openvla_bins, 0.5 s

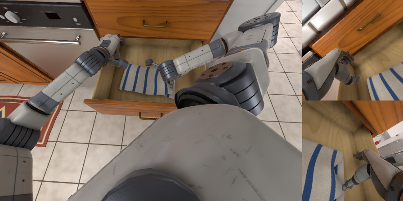R 138 -122 582, 18 37 91, 54 -81 22, 96, tips 15 -12 123, 21 106 124, 4 106 126, -13 106 122, -28 104 102. L -140 -234 517, 12 -11 99, -14 98 12, 55, tips 15 -12 124, 21 -82 126, 4 -81 125, -12 -82 121, -28 -84 109. Camera 1087, 0 -38 -93

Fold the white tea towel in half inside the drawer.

125 133 131 121 120 114 211 128 138 129 128 117 129 128 118 128 128 117 128 128 120 132 128 128 128 128 128 128 145 128 128 128 128 128 128 128 128 128 128 128 128 128 128 128
